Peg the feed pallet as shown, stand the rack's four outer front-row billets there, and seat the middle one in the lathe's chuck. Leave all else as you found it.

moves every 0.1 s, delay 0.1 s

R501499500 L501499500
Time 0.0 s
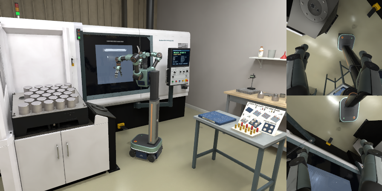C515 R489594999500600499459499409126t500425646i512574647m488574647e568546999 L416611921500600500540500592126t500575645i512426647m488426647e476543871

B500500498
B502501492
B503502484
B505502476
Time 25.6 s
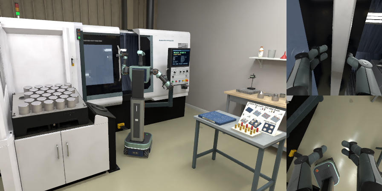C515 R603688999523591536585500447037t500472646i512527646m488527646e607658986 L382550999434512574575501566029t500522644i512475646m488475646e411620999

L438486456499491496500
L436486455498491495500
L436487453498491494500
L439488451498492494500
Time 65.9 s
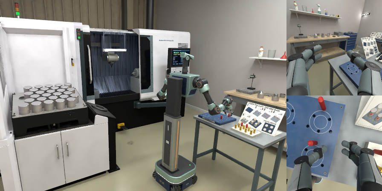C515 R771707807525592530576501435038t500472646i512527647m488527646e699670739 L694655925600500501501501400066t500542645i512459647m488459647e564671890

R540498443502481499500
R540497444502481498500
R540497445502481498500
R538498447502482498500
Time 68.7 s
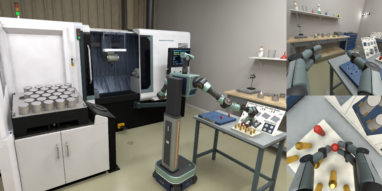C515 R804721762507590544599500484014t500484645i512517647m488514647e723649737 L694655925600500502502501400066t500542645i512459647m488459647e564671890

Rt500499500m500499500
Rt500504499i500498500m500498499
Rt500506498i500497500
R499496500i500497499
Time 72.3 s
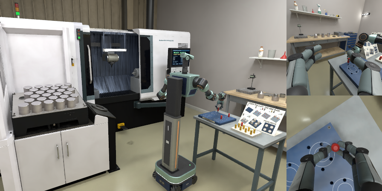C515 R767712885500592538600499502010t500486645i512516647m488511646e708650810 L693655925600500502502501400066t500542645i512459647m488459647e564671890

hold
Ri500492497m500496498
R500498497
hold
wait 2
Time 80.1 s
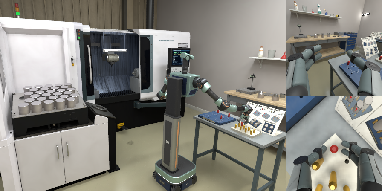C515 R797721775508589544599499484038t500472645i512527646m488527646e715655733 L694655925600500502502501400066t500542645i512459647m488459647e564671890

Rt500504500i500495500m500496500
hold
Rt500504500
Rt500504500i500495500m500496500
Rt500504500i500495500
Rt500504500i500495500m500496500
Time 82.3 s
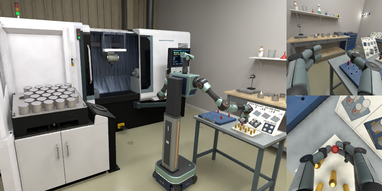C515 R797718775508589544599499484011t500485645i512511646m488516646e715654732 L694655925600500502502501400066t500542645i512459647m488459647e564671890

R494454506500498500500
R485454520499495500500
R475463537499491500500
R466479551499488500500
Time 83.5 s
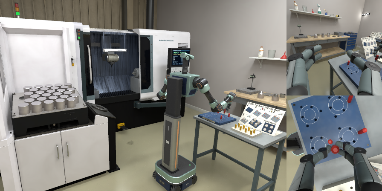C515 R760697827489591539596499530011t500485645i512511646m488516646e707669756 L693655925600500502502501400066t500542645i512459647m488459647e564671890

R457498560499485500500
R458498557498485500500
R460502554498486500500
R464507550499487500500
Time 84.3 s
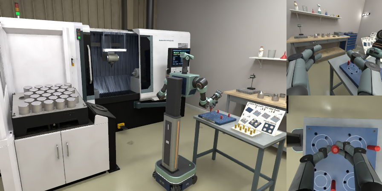C515 R734706866478593531581500559011t500486645i512511646m488516646e686671799 L693656926600500502502501400066t500542645i512459647m488459647e564671890

R501516498
hold
hold
hold
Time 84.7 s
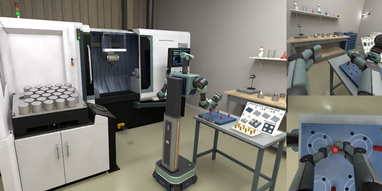C515 R734712865478593531581500559011t500486645i512511646m488516646e686671798 L693656925600500502502501400066t500542645i512459647m488459647e564671890

hold
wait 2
R500499498
R500499497t500506498m500493497
hold
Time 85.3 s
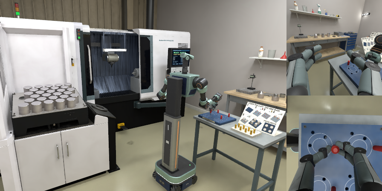C515 R734712865478593531581500558011t500486645i512511646m488516646e686672797 L693656925600500502502501400066t500542645i512459647m488459647e564671890

hold
hold
R499500500501500499500
R499502500501500497500
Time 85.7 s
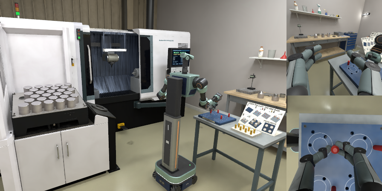C515 R734712865478593531581500558011t500485645i512511646m488515646e686672797 L693655925600500502502501400066t500542645i512459647m488459647e564671890

R499504500502499496500
R499505500
R499505500501500498500
R500504500
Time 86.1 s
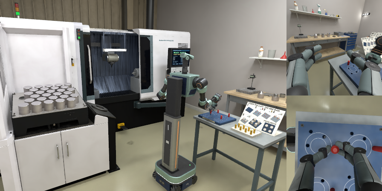C515 R734714865481593533581495559011t500485645i512511646m488515646e683673797 L693655925600500502502501400066t500542645i512459647m488459647e564671890

R500504500
R500505499
R500505498
R500505498
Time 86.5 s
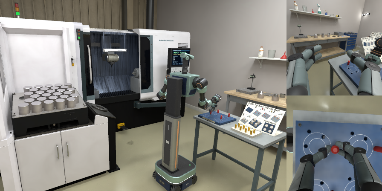C515 R734716866482593533581495559011t500485645i512511646m488515646e683673797 L693656925600500502502501400066t500542645i512459647m488459647e564671890

R501505499
R501505499
R501504499
R500505499
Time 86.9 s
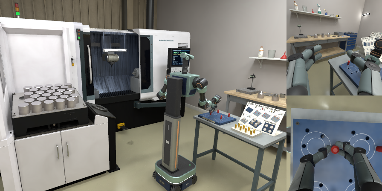C515 R734719866482593533581495559011t500485645i512511646m488515646e683673796 L693655925600500502502501400066t500542645i512459647m488459647e564671890

R499504499
hold
R500499499
hold
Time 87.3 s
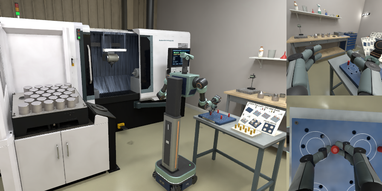C515 R734720866482593533581495559010t500485645i512510646m488515645e683673796 L693655925600500502502501400066t500542645i512459647m488459647e564671890

hold
hold
hold
hold
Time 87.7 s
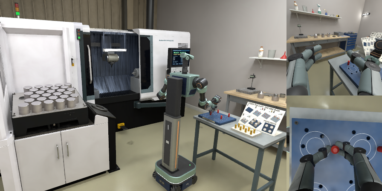C515 R734720866482593533581495559010t500485645i512510646m488515645e683673796 L693655925600500502502501400066t500542645i512459647m488459647e564671890

Rt500504499i500498499m500497499
Rt500501500i500499500m500499500
Rt500499500i500501500m500501500
Rt500497500i500503500m500503500
Rt500496500i500504500m500504500
Rt500493500i500511500m500508500
Rt500490500i500514500m500510501
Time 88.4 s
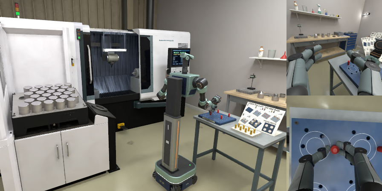C515 R734720866482593533581495559016t500482645i512513646m488517646e683673796 L693656925600500502502501400066t500542645i512459647m488459647e564671890

Rm500507501
hold
Rm500502500
hold
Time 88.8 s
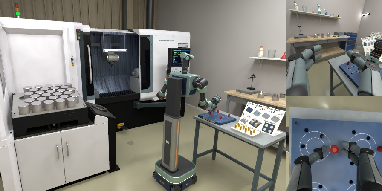C515 R734720866482593533581495559036t500473645i512526646m488526647e683673796 L693655925600500502502501400066t500542645i512459647m488459647e564671890

hold
R500493499
R499481499
R502470494501501500500
R507466484501503500500
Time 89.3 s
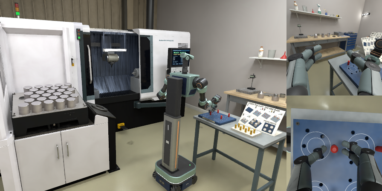C515 R734717866482593533581495559038t500472645i512527646m488527646e683673796 L693656925600500502502501400066t500542645i512459647m488459647e564671890

R516471469501507500500
R525485452501511501500
R532495439501514501500
R535499435501514501500
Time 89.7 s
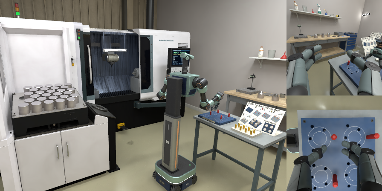C515 R740706855486592536586494551038t500472645i512527646m488527646e688675788 L693656926600500501501501400066t500542645i512459647m488459647e564671890

R535499437501514501500
R533499440501515501500
R532499440501515501500
R531498439501515501500
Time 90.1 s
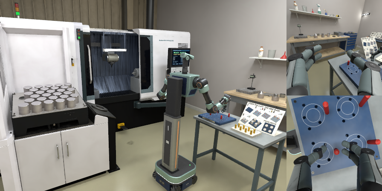C515 R755706829492592539595494532038t500472645i512527646m488527646e698674760 L693655925600500501501501400066t500542645i512459647m488459647e564671890

R531497438501515501500
R531497437501514501500
R531498437502514501500
R532499437501515501500
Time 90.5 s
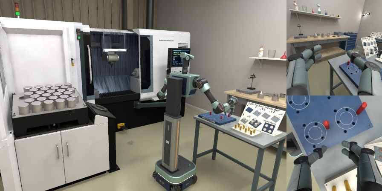C515 R768705804499591541599496512038t500472645i512527646m488527646e706663732 L693655925600500501501501400066t500542645i512459647m488459647e564671890

R532500440501515500500
R532500440501515500500
R531500440501514500500
R530500441501514500500
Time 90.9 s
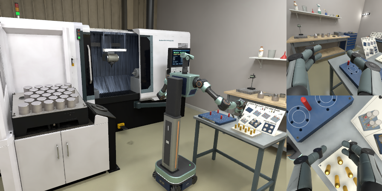C515 R781705778507590542599497490038t500472645i512527646m488527646e709645714 L693655925600500501501501400066t500542645i512459647m488459647e564671890

R531500439501515500500
R529499439501515501500
R530498438501515501500
R530498441501514500500
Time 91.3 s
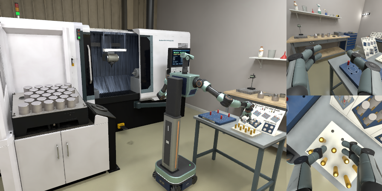C515 R794706754514590541595498470038t500472645i512527646m488527646e711635708 L694655925600500501501501400066t500542645i512459647m488459647e564671890

R527504448500512500500
R520515459500510500500
R512524475500507500500
R505529488
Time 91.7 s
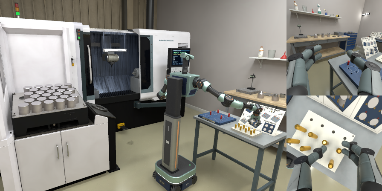C515 R806708732521589540589500454038t500472645i512527646m488527646e716637714 L694655925600500502502501400066t500542645i512459647m488459647e564671890

R500527498
R498523501
R499514501
R499506500499500500500
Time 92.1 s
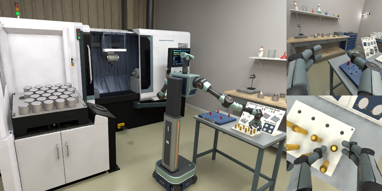C515 R807719729522589539587500451038t500472645i512527646m488527646e720642724 L694655925600500502502501400066t500542645i512459647m488459647e564671890

hold
hold
hold
hold
hold
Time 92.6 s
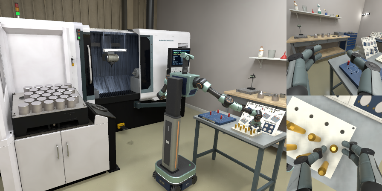C515 R807721729522590539587500452038t500472645i512527646m488527646e722642726 L694655925600500502502501400066t500542645i512459647m488459647e564671890

R497498502
hold
hold
hold
hold
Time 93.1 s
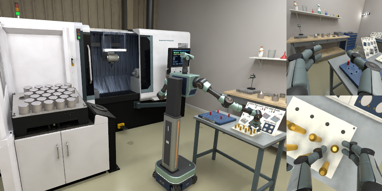C515 R807721729522590539587500451038t500472645i512527646m488527646e721642725 L694655925600500502502501400066t500542645i512459647m488459647e564671890

Rt500505500i500496500m500495500
hold
Rt500505500i500496500
Rt500505500i500496500m500495500
Rt500505500i500496500m500496500
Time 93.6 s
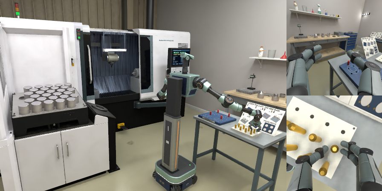C515 R807721729522590539587500451029t500477645i512523646m488523646e721642725 L694655925600500502502501400066t500542645i512459647m488459647e564671890

Rt500505500i500496500m500496500
Rt500505500i500496500m500496500
Rt500505500i500496500m500496500
Rt500505500i500496500m500496500
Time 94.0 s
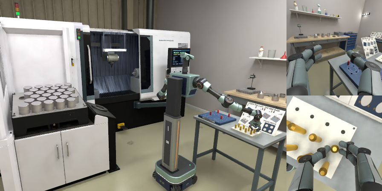C515 R807721729522590539587500451019t500482645i512519646m488518646e721642725 L694655925600500502502501400066t500542645i512459647m488459647e564671890

Rt500499500i500496500m500495500
R499498500i500496500m500501500
Ri500496501m500501500
Ri500496501
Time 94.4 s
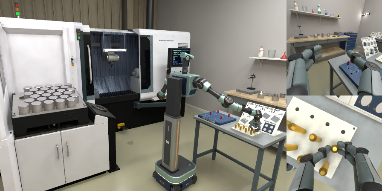C515 R807721729522590539587500451015t500483646i512515646m488516647e721642725 L694655925600500502502501400066t500542645i512459647m488459647e564671890

Ri500495500
Ri500494500
Rt500503499i500497498m500497499
Rt500505498i500497498m500496499
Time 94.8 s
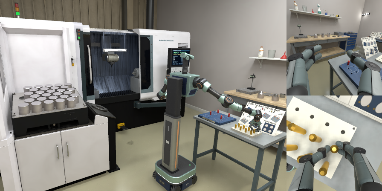C515 R807721729522590539587500451015t500482646i512511647m488517647e721642725 L694655925600500502502501400066t500542645i512459647m488459647e564671890

Ri500498498
R498494500t500505499i500497499m500497499
R499486500t500505499i500496499m500496499
R499474500t500506498i500495498
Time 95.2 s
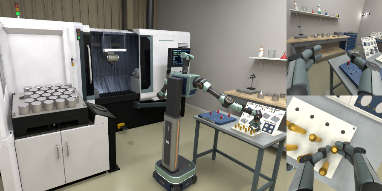C515 R807721729522590539587500451012t500484645i512511647m488516646e720642724 L694655925600500502502501400066t500542645i512459647m488459647e564671890

R499463500
R498457506t500506498m500495498
R496454519500499502500t500507498i500495498m500494498
R493461536499497503500t500507497i500494498m500493497
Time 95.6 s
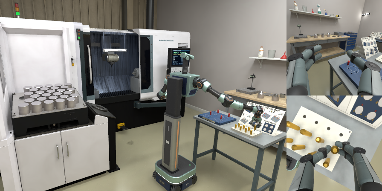C515 R807708729522590538587499451011t500485645i512510646m488516647e717637715 L694655925600500501501501400066t500542645i512459647m488459647e564671890

R490478552499496504500
R486494563498496505500t500507497m500492497
R483500567498497504500
R482499566498497502500
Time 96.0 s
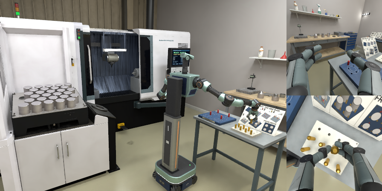C515 R804699749515592537589503455010t500485645i512509646m488515646e716637715 L693655925600500502502501400066t500542645i512459647m488459647e564671890

R480498564498498501500
R479498565
R477499566499500500500
R476500566
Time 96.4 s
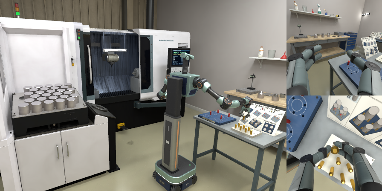C515 R796699775512593535590504458010t500485645i512509646m488515646e716648724 L694655925600500502502501400066t500542645i512459647m488459647e564671890

R475499566499501499500
R474496564499502498500
R472493564500503497500
R473495559501503497500
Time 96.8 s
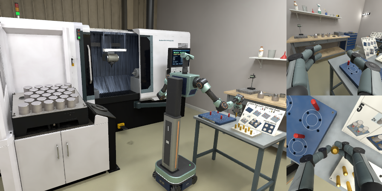C515 R787699802514593533590502456010t500485645i512509646m488515646e713661741 L694655925600500502502501400066t500542645i512459647m488459647e564671890

R475504551501504498500
R481515536501503499500
R490526518
R497530505i500497499
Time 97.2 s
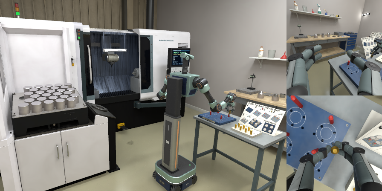C515 R777701823518593533588500452010t500485645i512509646m488515646e706670759 L693656925600500502502501400066t500542645i512459647m488459647e564671890

R499525500
R499515499
R499506499500500499500
hold
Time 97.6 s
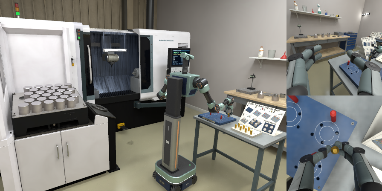C515 R777711825518593533588500452010t500485645i512509646m488515646e702672762 L694655925600500502502501400066t500542645i512459647m488459647e564671890

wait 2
R499499499
hold
R499499499
R500499499
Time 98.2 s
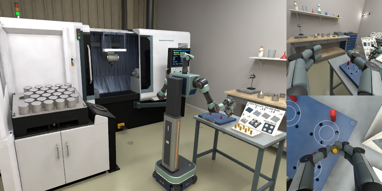C515 R777712825519592533588499452010t500485645i512509646m488515646e702673761 L693655925600500502502501400066t500542645i512459647m488459647e564671890

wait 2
R499499499
hold
R499500500498500500500
R499502501496500500500
R499504503496500500500
R499505502496500500500
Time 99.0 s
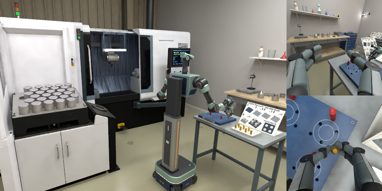C515 R777713825519593531588498452010t500485645i512509646m488515646e702673763 L693655925600500502502501400066t500542645i512459647m488459647e564671890

R499505501
R499504500
R499504499
R499505498
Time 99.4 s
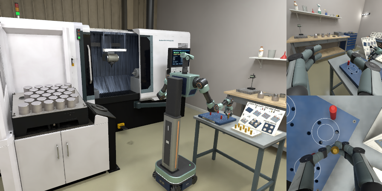C515 R777715826519594527588497452010t500485645i512509646m488515646e701673766 L693656925600500502502501400066t500542645i512459647m488459647e564671890

R499505499
R499505499
R499504499
R500504499
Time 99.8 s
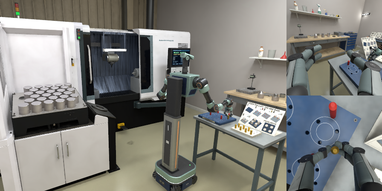C515 R777718826519594527588497452010t500485645i512509646m488515646e701673766 L693655925600500502502501400066t500542645i512459647m488459647e564671890

R500504499
R499505499
R499503499i500497499m500491496
hold
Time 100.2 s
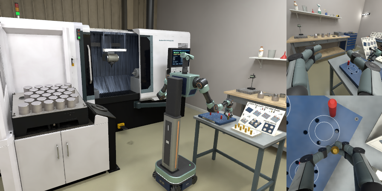C515 R777720826519594528588497452010t500485645i512509646m488515646e700673766 L693655925600500502502501400066t500542645i512459647m488459647e564671890

R499499499
hold
hold
hold
